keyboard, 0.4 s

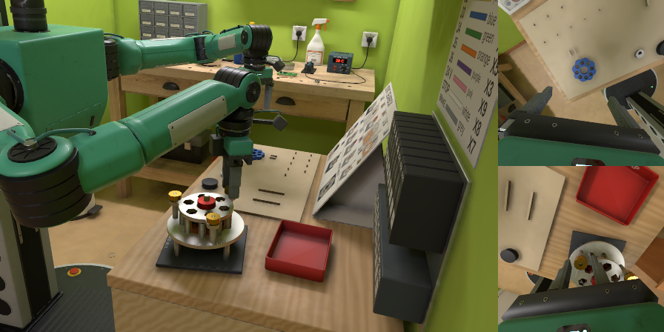R -15 385 753, -1 100 -1, 31 0 -95, 39. L 29 345 1221, 0 100 0, -79 0 -61, 110. Camera 503, 2 41 91, 100 -6 0

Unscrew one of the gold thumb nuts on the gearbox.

R> f1 e20
